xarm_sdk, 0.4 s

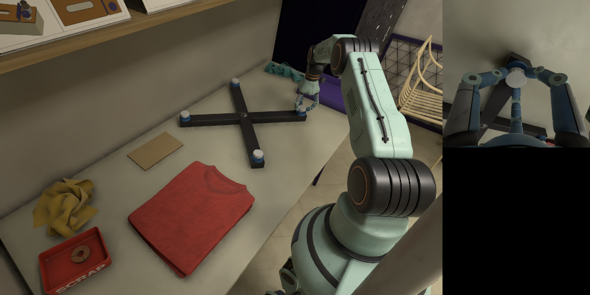R 384 -554 68, 0 1 -100, -70 72 0, 34, tips 0 -25 146, 21 13 146, -23 13 146. Base. Camera 65 472 761, 44 -57 -70, -77 -64 4
arm.set_servo_cartesian([383.5, -554.4, 68.4, 179.8, 0.4, -135.9])
arm.set_gripper_position(205)
arm.move_thumb(0.0, -25.0, 145.8)
arm.move_index(21.2, 12.7, 145.7)
arm.move_middle(-22.6, 12.5, 145.9)
base.move(0.0, 0.0, 0.0)

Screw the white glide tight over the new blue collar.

arm.set_servo_cartesian([383.5, -554.3, 69.5, 179.8, 0.3, -133.0])
arm.set_gripper_position(126)
arm.move_thumb(0.0, -24.7, 145.2)
arm.move_index(20.5, 12.3, 145.3)
arm.move_middle(-21.7, 11.6, 145.5)
base.move(0.0, -0.2, 0.0)
